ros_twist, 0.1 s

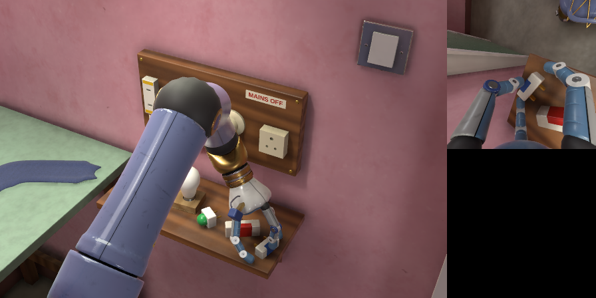R 549 -79 831, -17 -55 -81, 26 77 -58, 53, tips 0 -3 143, 45 24 148, -44 23 148. Camera -210 -335 1672, 72 35 -60, 43 -90 0

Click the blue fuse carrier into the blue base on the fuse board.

twist: {linear: {x: 0.001, y: -0.007, z: 0.002}, angular: {x: 0.07, y: 0.02, z: -0.06}}
gripper: {position: 0.048}
thumb: {thumb_x: 0.000, thumb_y: 0.000, thumb_z: 0.000}
index: {index_x: -0.031, index_y: -0.015, index_z: 0.002}
middle: {middle_x: 0.000, middle_y: 0.000, middle_z: 0.000}
